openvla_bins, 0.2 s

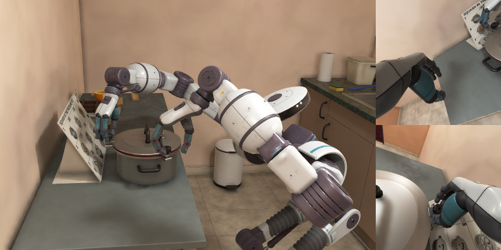R -332 40 1557, -4 94 35, -38 31 -87, 38, tips 21 29 153, 34 87 155, 9 87 155. L -46 74 1195, -4 94 34, 98 -2 18, 47, tips 22 -24 153, 34 -91 155, 9 -91 154. Base. Camera 762, 4 -94 -34

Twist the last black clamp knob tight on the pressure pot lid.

128 128 128 131 70 108 53 128 134 129 128 122 128 128 123 128 128 128 128 128 128 128 101 128 128 128 128 128 128 128 128 128 128 128 128
